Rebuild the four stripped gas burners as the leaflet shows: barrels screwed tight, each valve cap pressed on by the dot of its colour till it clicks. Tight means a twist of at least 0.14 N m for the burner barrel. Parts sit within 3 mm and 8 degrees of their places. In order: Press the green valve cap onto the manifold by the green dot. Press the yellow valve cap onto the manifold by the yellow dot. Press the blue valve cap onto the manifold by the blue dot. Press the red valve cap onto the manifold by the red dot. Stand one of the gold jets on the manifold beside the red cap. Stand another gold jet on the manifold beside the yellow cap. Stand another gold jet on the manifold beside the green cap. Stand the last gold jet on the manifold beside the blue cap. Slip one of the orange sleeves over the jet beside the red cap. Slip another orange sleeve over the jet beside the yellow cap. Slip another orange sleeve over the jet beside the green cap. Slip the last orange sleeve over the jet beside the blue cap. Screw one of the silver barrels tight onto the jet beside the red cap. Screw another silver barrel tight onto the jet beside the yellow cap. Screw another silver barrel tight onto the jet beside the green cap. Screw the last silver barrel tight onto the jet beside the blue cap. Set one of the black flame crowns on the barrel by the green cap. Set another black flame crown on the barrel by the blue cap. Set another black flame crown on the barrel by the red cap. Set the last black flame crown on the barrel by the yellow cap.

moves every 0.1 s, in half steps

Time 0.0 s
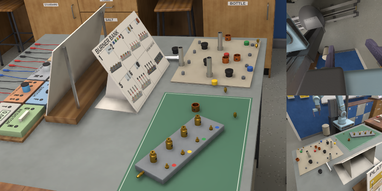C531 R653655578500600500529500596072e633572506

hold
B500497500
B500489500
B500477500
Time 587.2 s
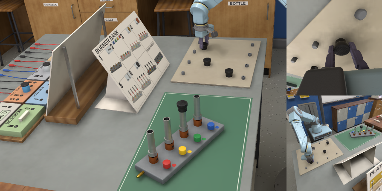C531 R548710697500600500567500574034e612615670

hold
hold
R500484500
R501466498
R504450498
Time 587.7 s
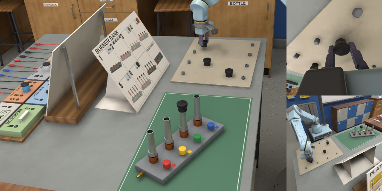C531 R548706696500600500567500574034e613613669

R505442496e520472490
R505430489
R503426478
R497438449
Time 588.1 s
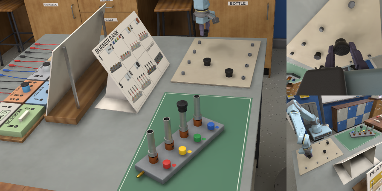C531 R549690693500600500567500574034e617605664

R490456424
R485472408
R479482402
R479486402e491476461
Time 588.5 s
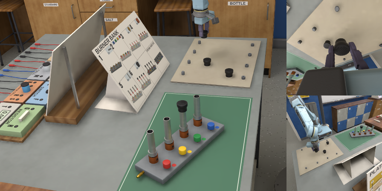C531 R546684672500600500567500574034e616596654

R481486403
R484488405
R482488404
R482490404
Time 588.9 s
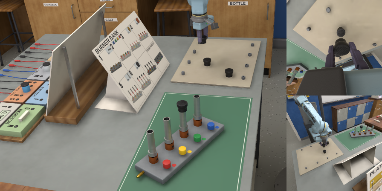C531 R543682654500600500567500574034e614592645

R482488404
R482488404e487490464
R484486402
R485486401
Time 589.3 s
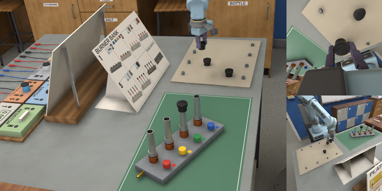C531 R539679633500600500567500574034e610589636

R484486398
R486486402
R488486403
R488484400e482500463
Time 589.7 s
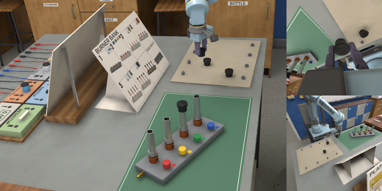C531 R536676611500600500567500574034e607587626

R485484401
R482486404
R482486401
R484486402
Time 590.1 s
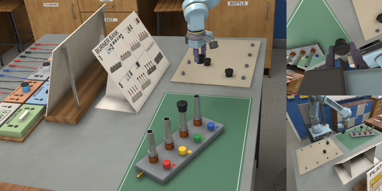C531 R532672586500600500567500574034e602589616

R484488405
R484492405e470516459
R482494404e467520457
R482496401e467524450
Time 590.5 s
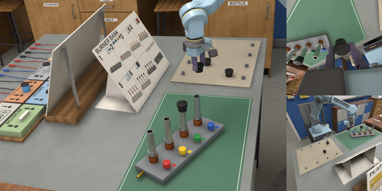C531 R528670565500600500567500574034e595592606

R484498402e469526446
R484500405
R485500411
R487502422
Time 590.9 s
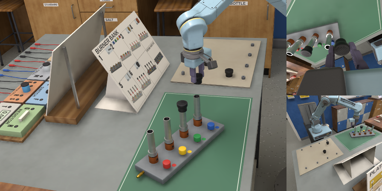C531 R525670547500600500567500574034e588598594

R487504432
R489510446
R492516460
R497518480
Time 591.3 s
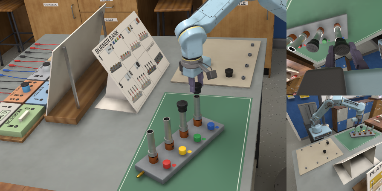C531 R523672535500600500567500574034e585603585

R500518493
R500512500
hold
hold
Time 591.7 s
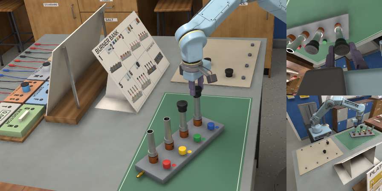C531 R523675534500600500567500574034e584605584

hold
R499500502
R497502500
R498504499
R501506498
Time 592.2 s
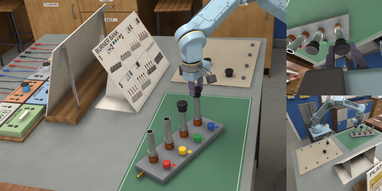C531 R522676534500600500567500574034e583605584

R500506500
R499504502
R500504500
R500504500
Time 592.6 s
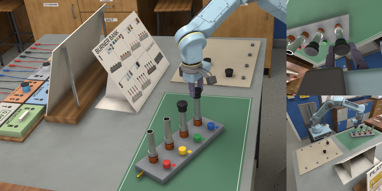C531 R522677534500600500567500574034e583605584

R500504500
hold
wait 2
R500502500
R500506500
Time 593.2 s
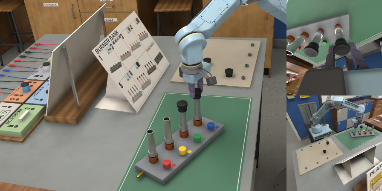C531 R522677534500600500567500574034e583605584

R500508500
R500508500
R500508500
R499508502
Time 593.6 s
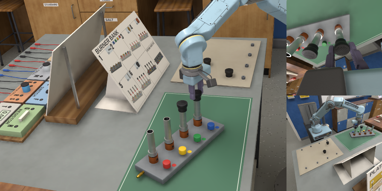C531 R522679534500600500567500574034e583606584

R500508500
R500510500
R500512500
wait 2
R500506500e495504507
R498502499500500500514
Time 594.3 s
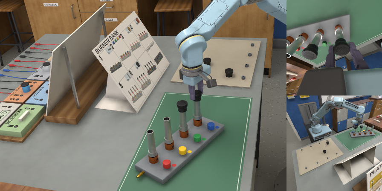C531 R522679534500600500567500574034e582606585

R498500499500500500513
hold
hold
hold
R500498497
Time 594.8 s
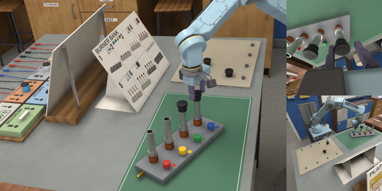C531 R522679534500600500567500574047e582606585

R496494495
R497480498
R499466502
R502454514
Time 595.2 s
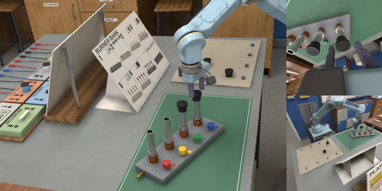C531 R522675533500600500567500574047e583605584

R505454528
R512470555
R519490577
R520498596
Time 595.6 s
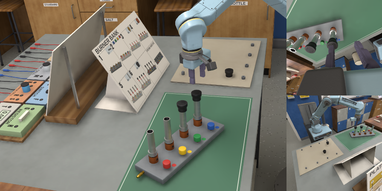C531 R524669542500600500567500574047e588598592

R520500600e532468569
R520506603
R520514603
R520518600
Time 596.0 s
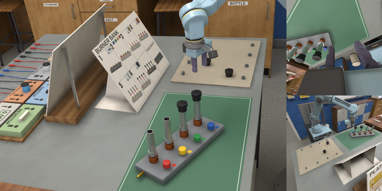C531 R529670567500600500567500574047e595592606

R518522599
R518524599
R520524600e523492553
R521524601
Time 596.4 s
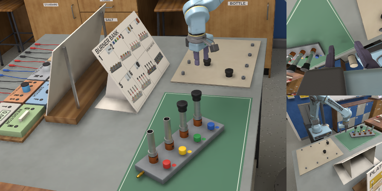C531 R532674586500600500567500574047e601589617

R521526598
R520526596
R518524599
R518524599
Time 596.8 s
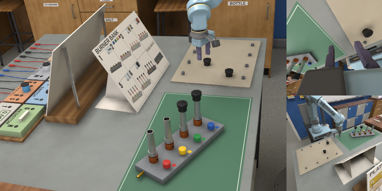C531 R537681611500600500567500574047e606588627

R519526597e517508552
R520526600
R520524600
R521522598
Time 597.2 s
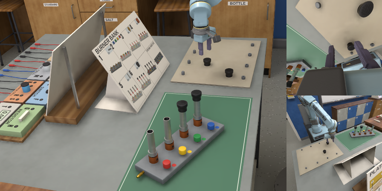C531 R541686630500600500567500574047e610590637

R522520597
R519526587
R513536568
R508544540e494524533
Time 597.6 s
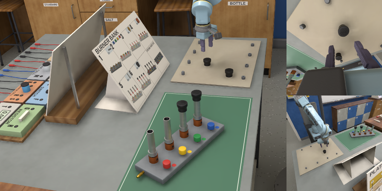C531 R545692651500600500567500574047e612594646

R504548515
R502540501
R500528500
R502514501
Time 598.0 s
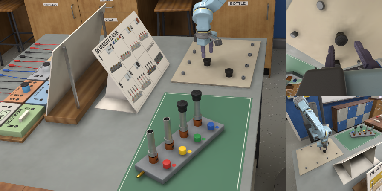C531 R546701653500600500567500574047e609598649

hold
hold
hold
R498508499
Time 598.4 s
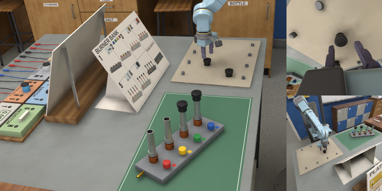C531 R546702653500600500567500574047e609598650

R500516497
R500522497
R500524497
R498524499
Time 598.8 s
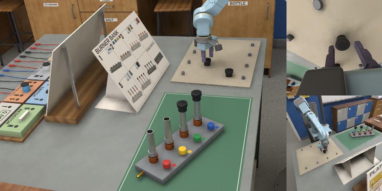C531 R546706652500600500567500574047e606600650

R500522500
R502518501
R500514500
hold
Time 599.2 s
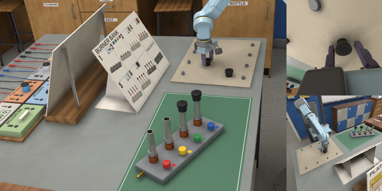C531 R546710652500600500567500574047e605602651

hold
R500500500500500500477
R500500500
hold
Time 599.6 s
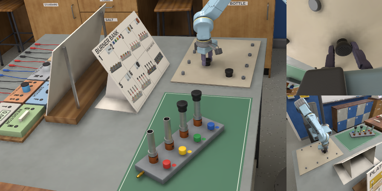C531 R546710652500600500567500574036e604602651

hold
hold
hold
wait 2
R500484500
